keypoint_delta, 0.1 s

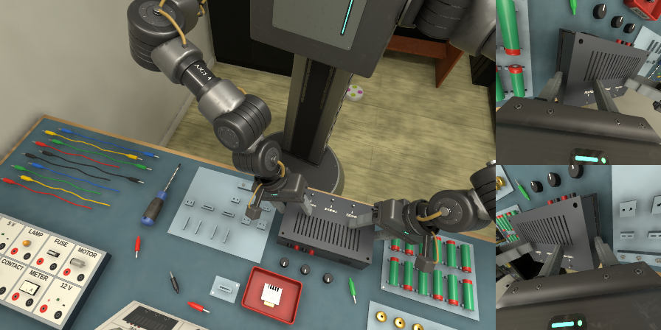R 103 643 271, 44 88 -15, -84 47 27, 59. L 262 644 219, -45 88 14, -84 -47 28, 59. Base. Camera 719, -1 85 53, 100 2 0

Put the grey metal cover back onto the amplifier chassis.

R512504499507491501518495496 L492505502493492504481495506 B500500500
